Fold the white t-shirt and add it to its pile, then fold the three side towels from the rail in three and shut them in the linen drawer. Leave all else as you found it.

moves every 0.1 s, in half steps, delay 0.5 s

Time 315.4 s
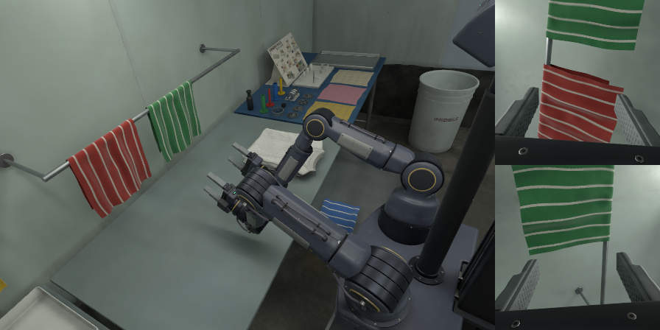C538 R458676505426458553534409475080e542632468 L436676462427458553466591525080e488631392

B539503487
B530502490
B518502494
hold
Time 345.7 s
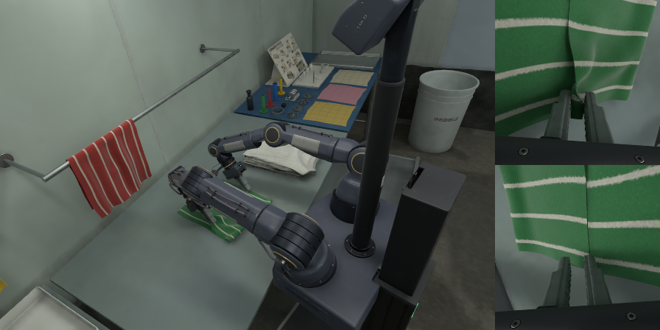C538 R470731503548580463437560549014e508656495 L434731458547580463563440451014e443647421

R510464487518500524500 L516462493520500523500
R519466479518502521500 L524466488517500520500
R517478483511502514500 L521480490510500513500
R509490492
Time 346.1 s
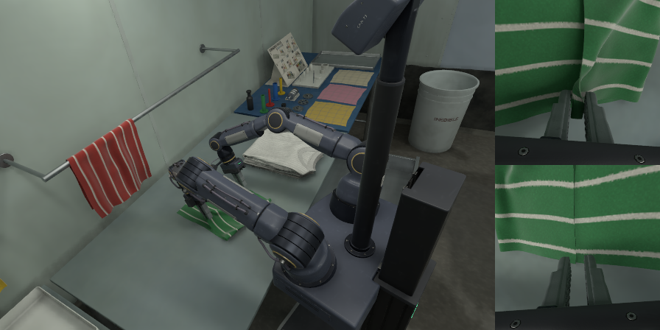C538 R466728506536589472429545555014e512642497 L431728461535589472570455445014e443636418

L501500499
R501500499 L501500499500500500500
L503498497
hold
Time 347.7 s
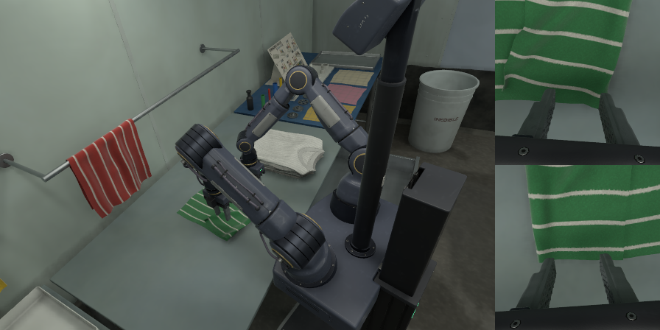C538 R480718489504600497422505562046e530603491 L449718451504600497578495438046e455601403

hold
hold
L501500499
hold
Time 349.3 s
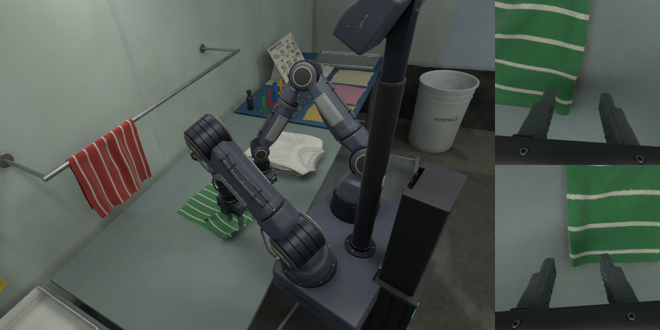C538 R489721481500600499422500563046e532597486 L460721445500600500578500437046e461595403

R494520497 L493522501
R497510497 L497510500501502501500
hold
hold
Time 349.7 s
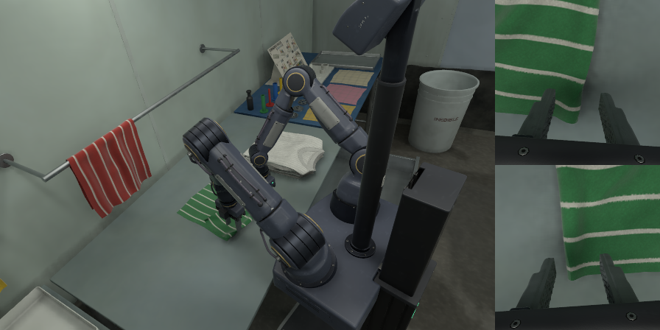C538 R487727481500600500424500565046e527601485 L457727446500600500576500435046e458600407

hold
R503500500 L501502499
R506512503 L501514499
R507524504 L501524499
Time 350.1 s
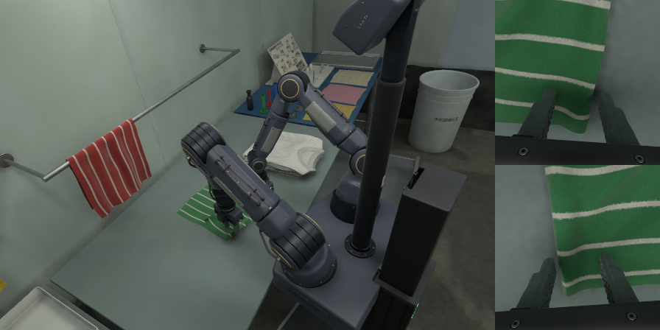C538 R485732480500600501425500567046e523604484 L454732446500600500574500433046e456604410

R504522504 L503520500
R501512501 L503510500
R503504500 L501504499
R501504499 L503504497
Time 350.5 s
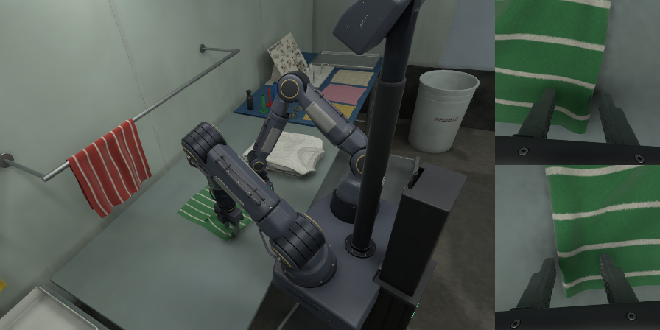C538 R485732480500600501425499567046e522604484 L455733446499600500574501433046e457604410

R501504499
hold
hold
R501504499499500499500
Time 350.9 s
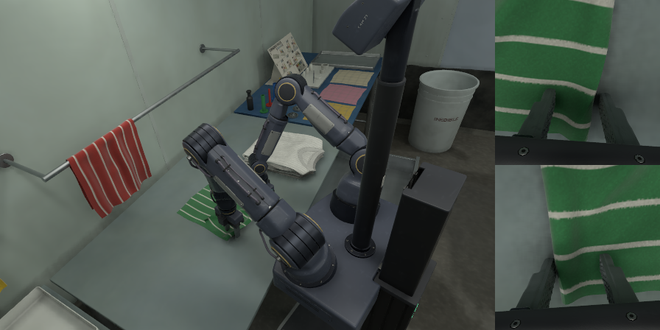C538 R486736481500600501425499567046e520607485 L455736446499600500574501433046e456606412

hold
hold
hold
R503504497500500500497 L501504499499500499497
hold
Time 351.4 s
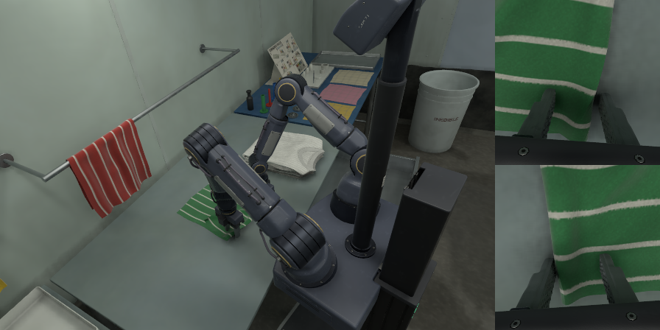C538 R486736481499600501425499567046e520607484 L455736446499600501574501433046e456606413

R501504499499500499500
hold
L503504497499500499497
R504502499499500499497
L504502496499500499497
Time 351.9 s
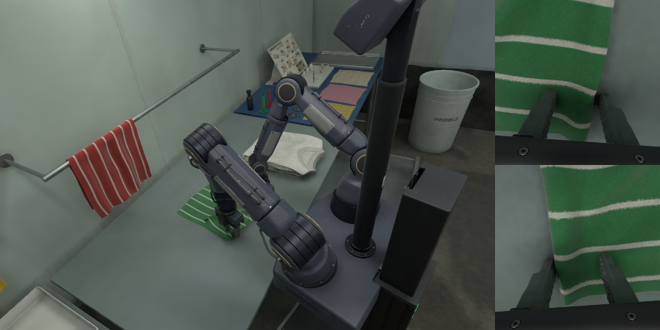C538 R486736481500600501426499567046e520607484 L455736446499600501574501433046e456606413

R506504497499500499497
L504502496499500499497
R504504496500500500497 L503504497
R503504497 L503504497499500499497
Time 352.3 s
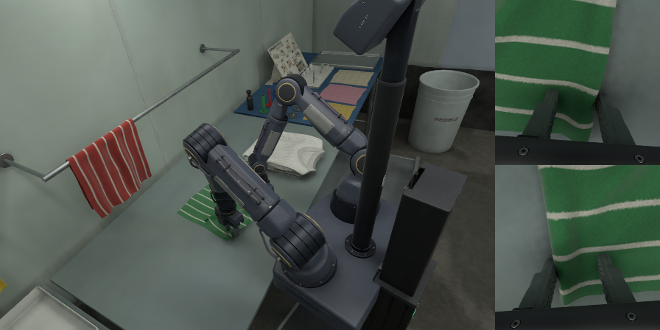C538 R485736481500600501426499567040e520607485 L454736446499600501574501433040e456607413

R503504497499500499497
L503504497499498499497
R504504499499500499497
L504504496500500500497
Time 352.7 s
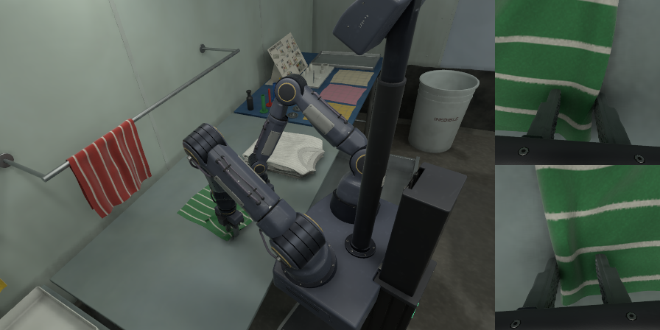C538 R486736481500600501426499567035e520607485 L455736446499600501574501433035e456606412

R504504499499500499497
L504504496497500500497
R506504497499500499497
L503504497499500499497
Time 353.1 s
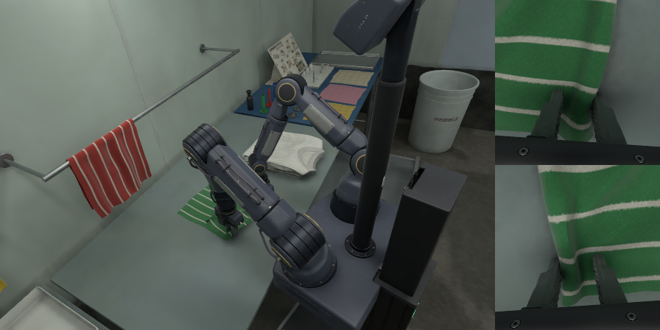C538 R486736481500600501426499567033e520607485 L454736446499600501574501433030e456607412

R506504497500500500497
R503504497 L503504497499500499497
R503504497499500499497
L503502497499500499497
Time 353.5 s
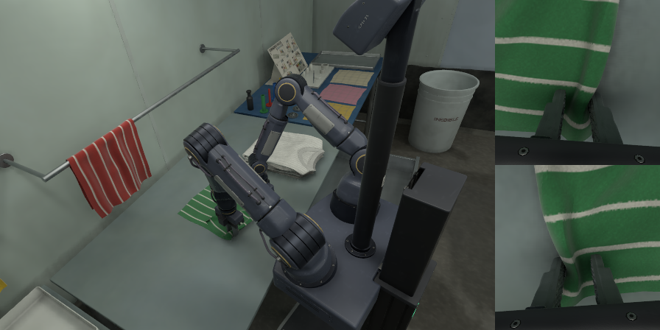C538 R485736481500600501426499567025e520607485 L455736446499600500574501433025e457606413

R504504499499500499497 L503504497
L503504497500498500497
R506504497499500499497
L503504497499500499497
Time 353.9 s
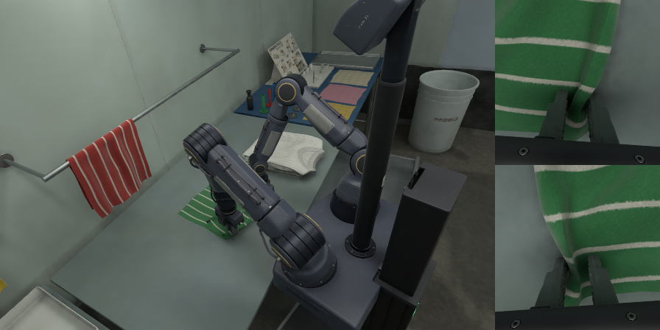C538 R486736481499600501425499567020e520607484 L455736446499600500574501433020e456607413

R503504497500500500497
R503504497 L501504496499500499497
R503504497499500499497
L501504496500500500497
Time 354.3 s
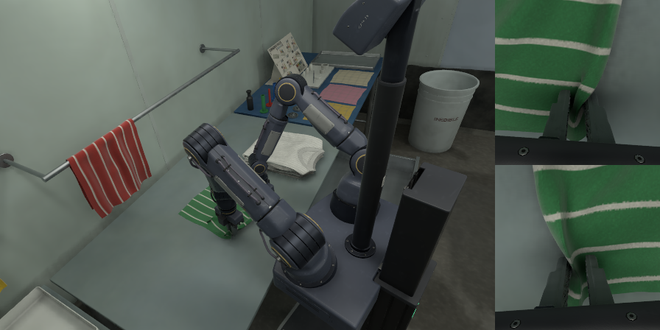C538 R486736481500600501425499567014e520607485 L455736446499600501575501433016e456607413

R504504499500500500497
L503504497500500500497
hold
hold
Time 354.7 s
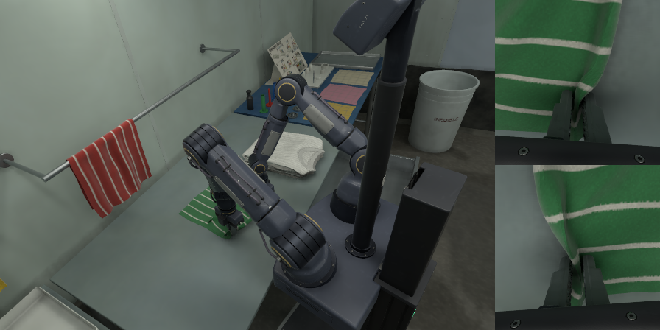C538 R486736481499600501425499567009e520607485 L455736446499600500574501433011e456607413

hold
hold
hold
hold
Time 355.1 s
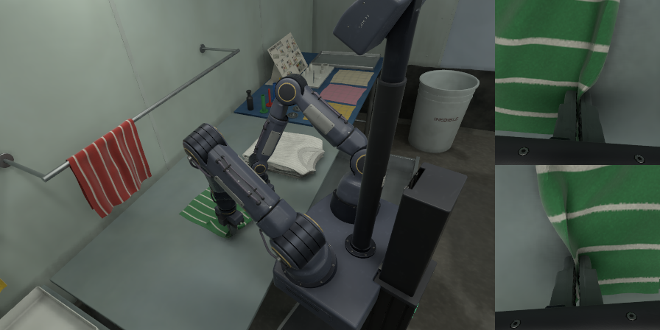C538 R486736481499600501425499567004e520607485 L455736446499600501574501433003e456607412

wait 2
R501500499 L500500497
R500496500499500499500 L500496497
R497490500 L499490499499500499500
R497480500 L500480500
R496470501500502500500 L496470501
R496462504 L493464504500498500500
R493456507 L491458508
R490452510 L489452511
R486448514501500501500 L486446514501500501500
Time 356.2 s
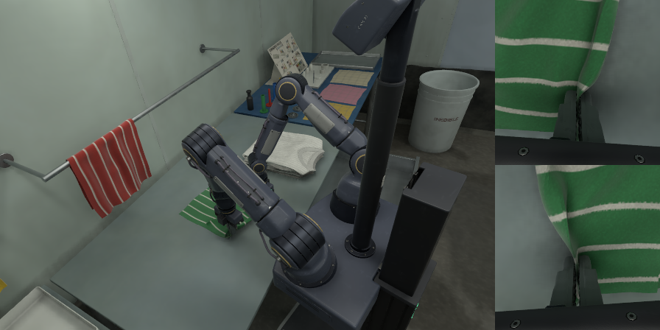C538 R485735481500600500425500567004e521607485 L454735446500600500574500433003e456606412

R484444518 L484444515
R486442520503500503500 L484442518500500503500
R484440521 L483442520501500504500
R483440522503500503500 L484440521
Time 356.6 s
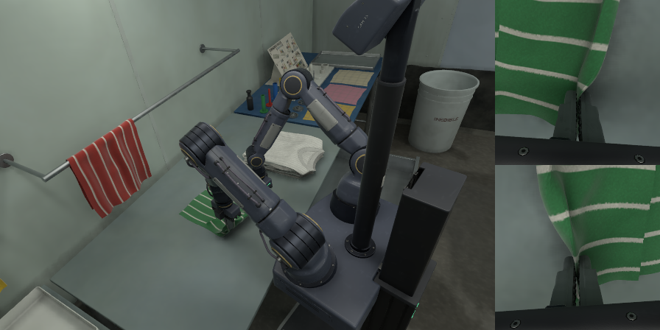C538 R484727482500600500426500567004e525603486 L453727447500600500575500434003e456602407

R483442520 L484442518503500503500
R481440521503500503500 L486438520
R483438522 L484436521503500503500
R486438522503500503500 L484438524
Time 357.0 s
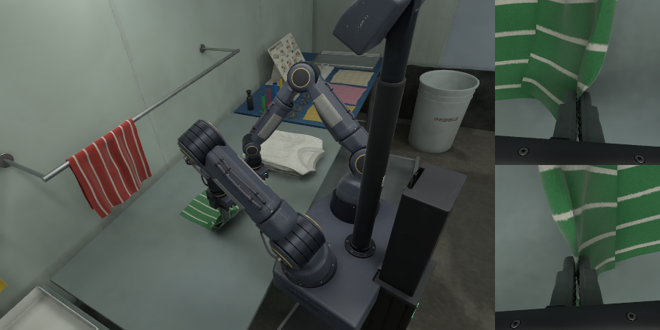C538 R480715486499600502426498567004e531598486 L449716451498600500575502434003e457598401

R484440521 L484440524503500503500
R483440522503500503500 L483438525
R484442521 L484440521503500503500
R486438520503500503500 L486440520
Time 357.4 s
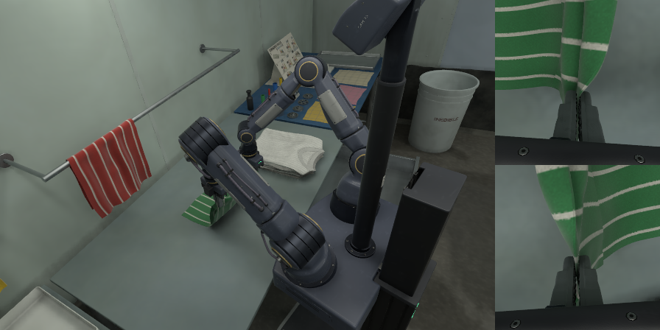C538 R476703491497600503426496567004e537594486 L445703455497600502575504434003e460593397

R487436518 L486438520503500503500
R490436515503500503500 L488438520
R490438515 L491438520503500503500
R493438513503500503500 L493438515
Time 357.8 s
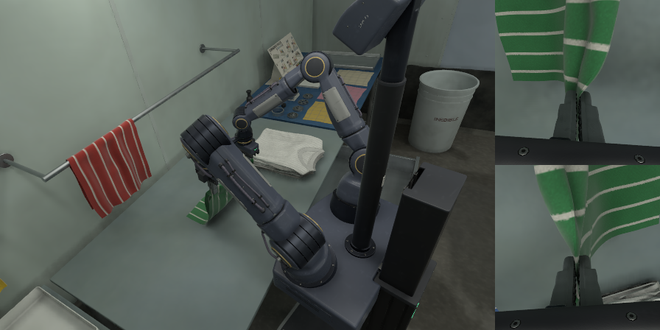C538 R473692495496600504426494567004e541591486 L442692460495600504575506434003e462591394

R494440511 L491438511501500504500
R494438511503500503500 L494440511
R493438513 L496440513503500503500
R494438514503500503500 L496442513
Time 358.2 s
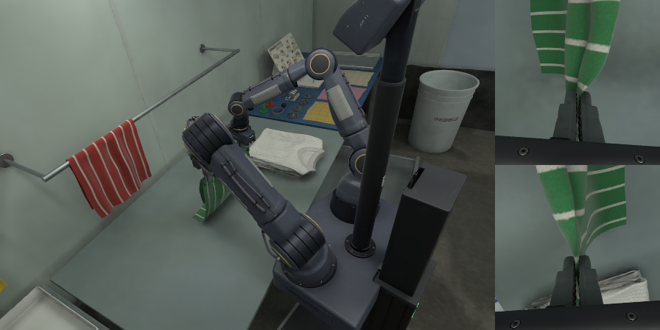C538 R470678499494600506426491567004e545588485 L439678465494600506574508434003e464589392

R496444513 L496444513501500501500
R497450511 L497450511501500501500
R497462508501500501500 L497460508
R500472506 L497470503501500501500
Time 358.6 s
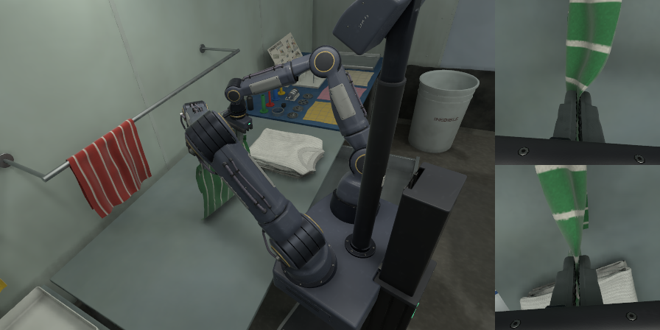C538 R468665502492599508426489567004e547587483 L437665468491599507574511434003e466587392

R500480503 L499480501
hold
hold
hold
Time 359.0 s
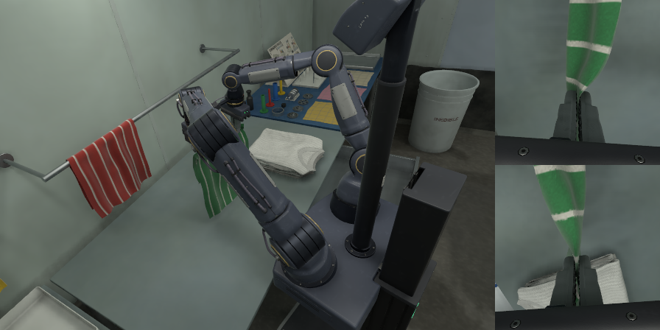C538 R467654505491599508427488567004e548586483 L436655470491599508574512434003e467586392

hold
hold
hold
hold
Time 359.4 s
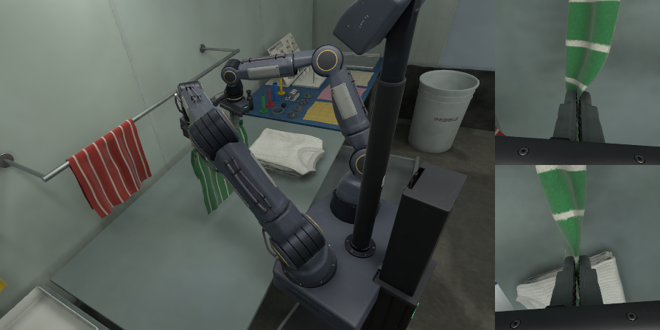C538 R467651506490599509427487567004e548585482 L435651471490599508574513434003e468586392

hold
hold
hold
hold
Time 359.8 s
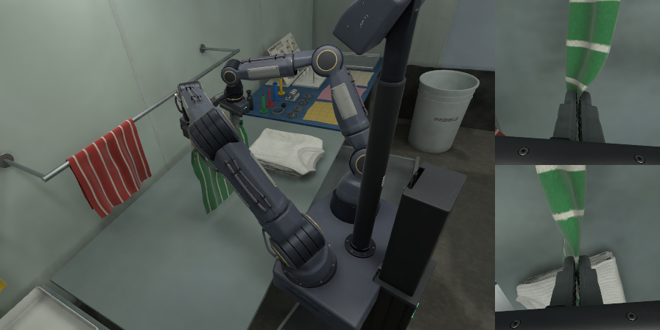C538 R467651506491599509427487567004e548585482 L435651471490599508574513434003e468586392

hold
hold
hold
hold
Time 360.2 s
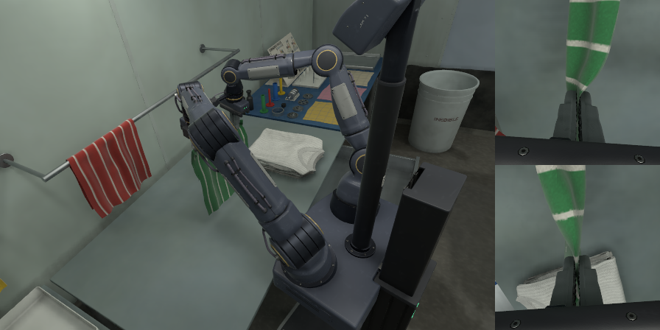C538 R467651506490599509427487567004e548585482 L435651471490599508574513434003e468586392

hold
hold
hold
hold
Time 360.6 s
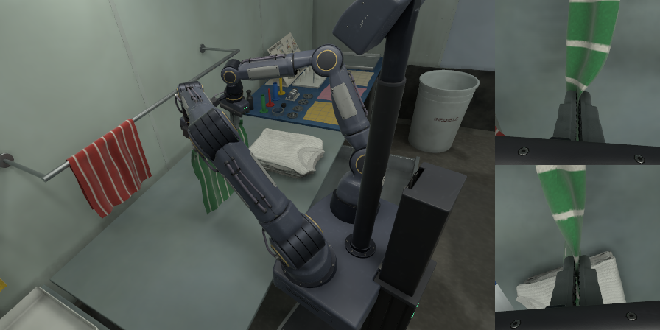C538 R467651506490599509427487567004e548585482 L435651471490599508574513434003e468586392

hold
B498500501
B491499503
B479497507
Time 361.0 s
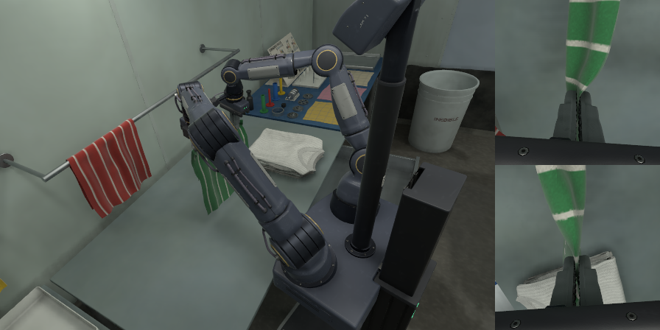C538 R467651506490599509427487567004e548585482 L435651471490599508574513434003e468586392

B467495511
B455494515
B448493518
B440492520
B436491522
B432491523
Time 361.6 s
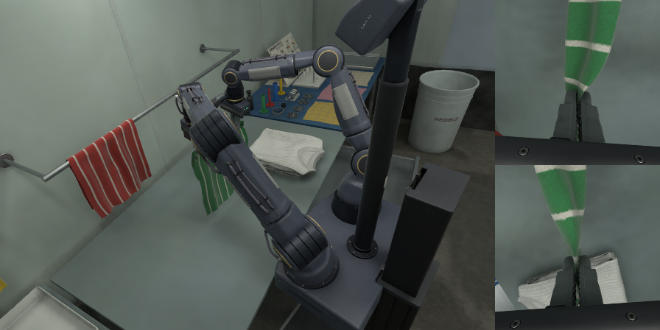C538 R467652504491599509426487566004e551585480 L436652469490599508574513434003e471586389

B433490523
B434491522
B438491521
B444493519
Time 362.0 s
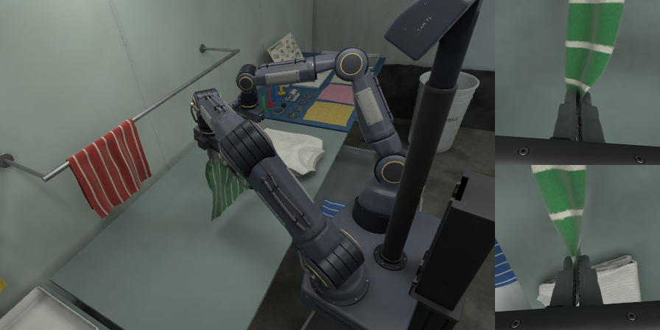C538 R479651489490599509423487563004e565585468 L450651453490599508577513438003e489586373

B453494516
B464495512
B476496508
B488498504
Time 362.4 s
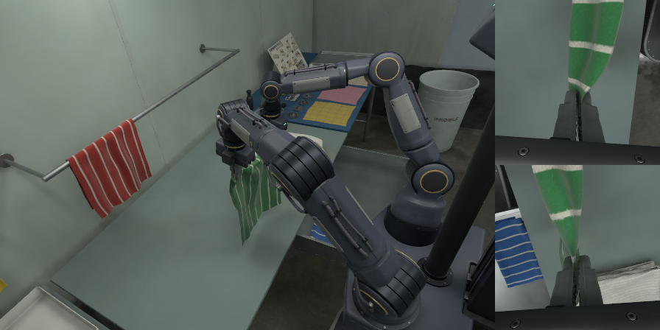C538 R499651466489599508419487557004e583585454 L472651428489599507582513444003e514586354

B496498502
B499493500
B497485500
B495477500
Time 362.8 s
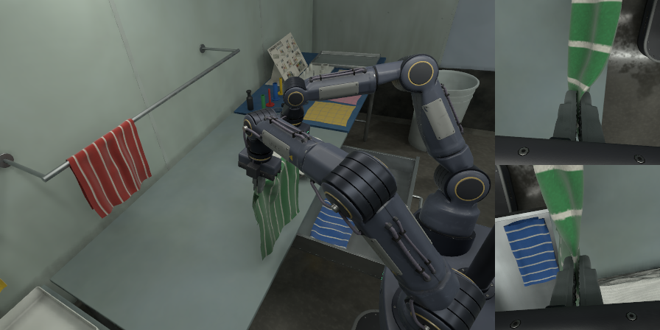C538 R513651452489599507416487553004e597586444 L488651413489599507584513448003e533586341

B493470501
B491464501
B490457501
B489451501
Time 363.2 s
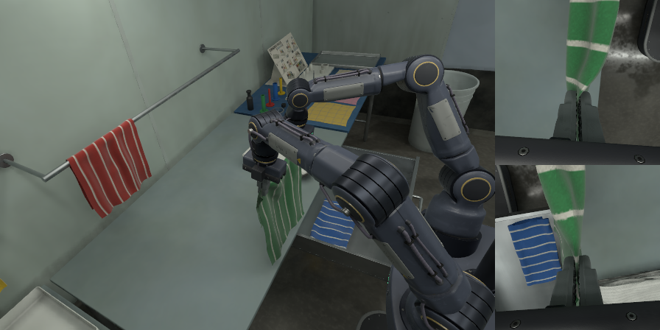C538 R515651451489599507416487553004e600586443 L490652411489599507585513448003e537586340

B488447502
B486442502
B485437502
B485434501
